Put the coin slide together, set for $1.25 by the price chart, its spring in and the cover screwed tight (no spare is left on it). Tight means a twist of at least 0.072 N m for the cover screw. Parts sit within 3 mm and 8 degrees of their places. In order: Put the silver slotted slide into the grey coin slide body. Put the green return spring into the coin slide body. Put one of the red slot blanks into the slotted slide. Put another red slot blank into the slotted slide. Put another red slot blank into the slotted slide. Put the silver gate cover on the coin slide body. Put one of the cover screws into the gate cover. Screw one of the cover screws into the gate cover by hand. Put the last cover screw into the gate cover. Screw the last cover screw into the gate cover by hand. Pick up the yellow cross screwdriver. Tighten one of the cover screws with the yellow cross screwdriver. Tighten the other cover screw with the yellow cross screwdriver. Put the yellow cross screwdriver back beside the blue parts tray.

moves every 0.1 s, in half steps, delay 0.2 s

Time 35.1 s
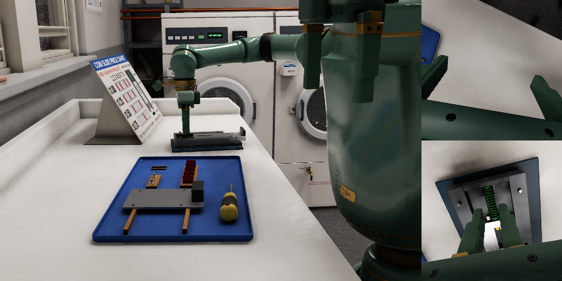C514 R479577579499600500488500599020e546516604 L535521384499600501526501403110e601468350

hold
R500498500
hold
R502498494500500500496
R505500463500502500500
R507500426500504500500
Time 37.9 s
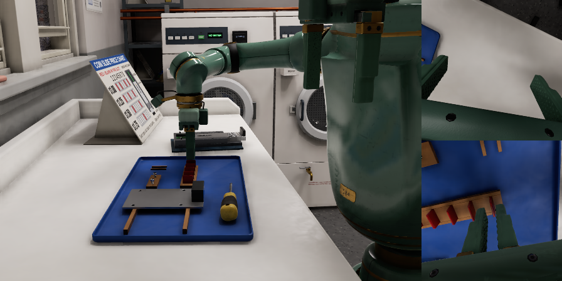C514 R485580516499600499501501600013e514522582 L535521384499600501526501403110e601468350

R502514501500502500500
R500510500
hold
hold
hold
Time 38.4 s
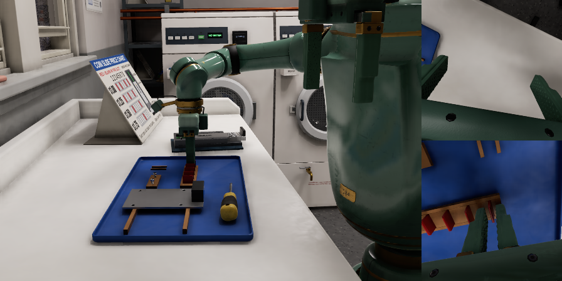C514 R485583517499600500501501600013e514524582 L535521384499600501526501403110e601468350

R502498501500500500496
hold
R500498500500500500497
hold
R500500500500500500497
R502500501
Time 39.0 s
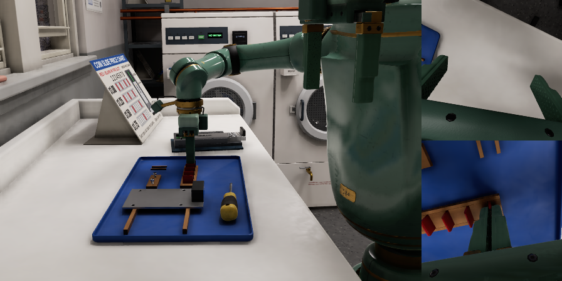C514 R485584517499600499502501600003e514524582 L535521384499600501526501403110e601468350

hold
R502500501500500500504
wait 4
R502494501
R502490501
R502486501
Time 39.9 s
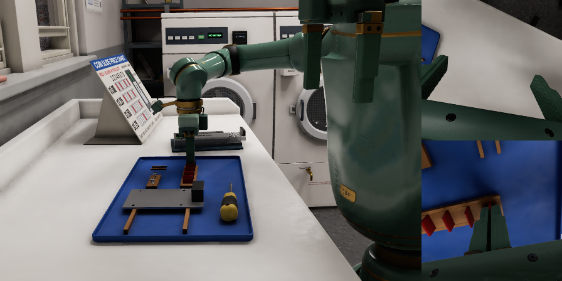C514 R485584517499600499501501600002e514524582 L535521384499600501526501403110e601468350

R502484501
R500464507
R503448518
R516460546500498500500
R532484573501496498500
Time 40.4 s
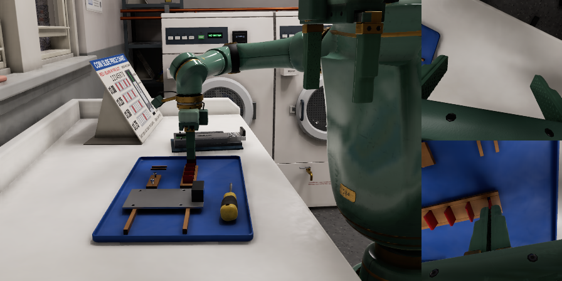C514 R485579517499600499502501600002e515522583 L535521384499600501526501403110e601468350

R540498590501494498500
R541500591500494500500
R541498591500494500500
R541496588501496498500
R540496590501496498500
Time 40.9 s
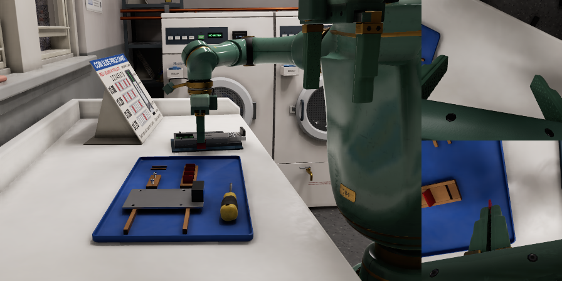C514 R491574533499600499498501600002e530518596 L535521384499600501526501403110e601468350

R540498590501494498500
R542498589500494500500
R541498588500496500500e597492520
R541498588500496500500
R540498590501494498500
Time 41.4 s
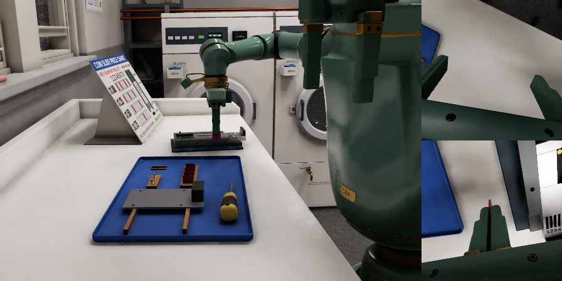C514 R503574558499600499493501600002e556513607 L535521384499600501526501403110e601468350

R540498590
R536498585502496501500
R523504560
R509508534
R498512518501500498500
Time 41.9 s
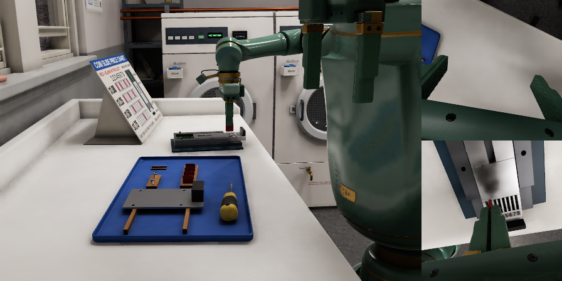C514 R512573579500600499489501599002e579510608 L535521384499600501526501403110e601468350

R497512515
R499508509
hold
hold
hold
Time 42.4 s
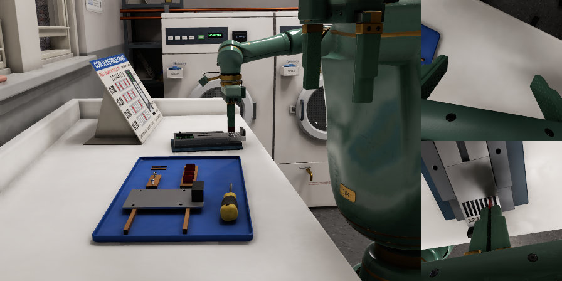C514 R514576587500600499488501599002e582510608 L535521384499600501526501403110e601468350

R500502500
R499506497
hold
hold
hold
R502502501
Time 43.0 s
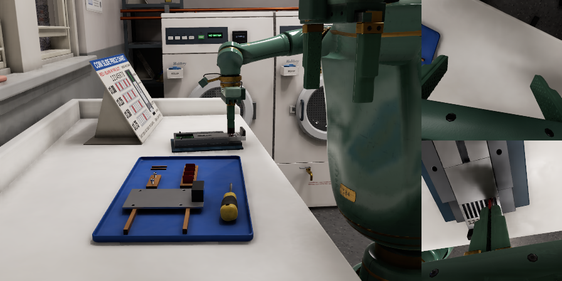C514 R513577587499600499488501599002e581510608 L535521384499600501526501403110e601468350

R502504501
R500506500e500508500
R500506500
R500504500
hold
hold
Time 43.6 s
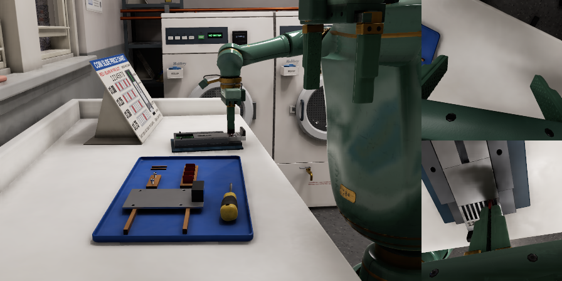C514 R513578587499600499488501599002e581511608 L535522384499600501526501403110e601469350

hold
R500504500
R500508500
R500510500
R500510500
hold
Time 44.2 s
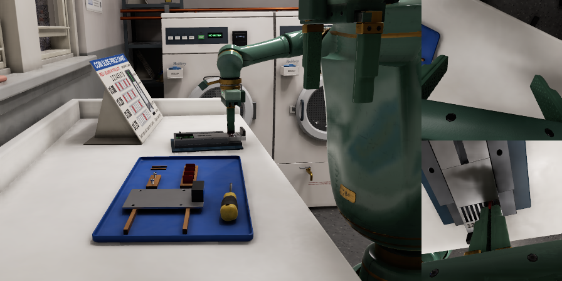C514 R513579587500600499488501599002e581511608 L535521384499600501526501403110e601469350

R502502501
hold
hold
R502502501500500500514
R502502501500500500508
hold
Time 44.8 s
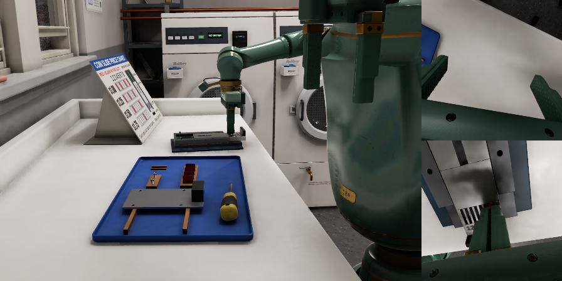C514 R513580587499600499488501599002e581511608 L535521384499600501526501403110e601469350

hold
hold
R501498498
R500488500
R500468500
